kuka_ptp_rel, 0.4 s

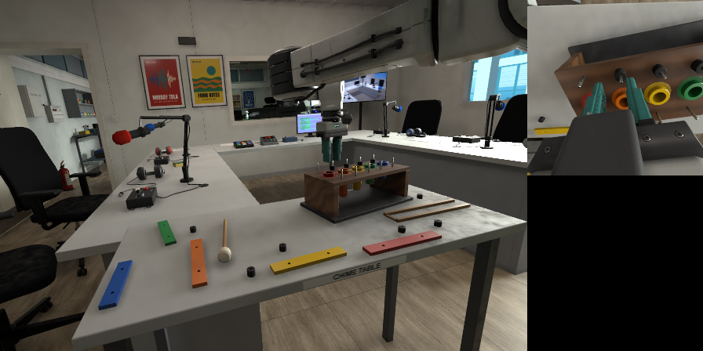R joints -10 85 90 72 -85 -88 -49, 832 -273 168, 0 0 -100, -21 -98 0, 32. Torso joints 439. Base. Camera 297 429 340, 77 -59 -25, -62 -78 -6

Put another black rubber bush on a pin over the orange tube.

PTP_REL {A1 -13.00, A2 1.37, A3 0.77, A4 14.70, A5 -1.08, A6 -0.52, A7 -1.69}
SET_torso({t1 -1.1})
